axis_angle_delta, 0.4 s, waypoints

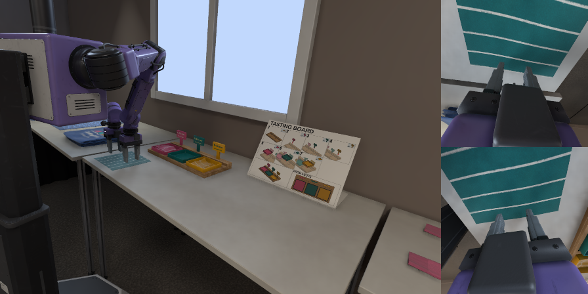R 401 25 34, 0 0 -100, 97 -26 0, 49. L 446 191 32, 0 0 -100, -96 26 0, 44. Base. Camera -434 -860 473, 86 41 -29, 45 -89 8

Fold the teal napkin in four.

right position: 0.0 0.0 0.0; gripper: 4.3
left position: 0.0 0.0 0.0; rotation: 0.00 -0.12 0.99 0.4
base: 0.0 0.0 0.0
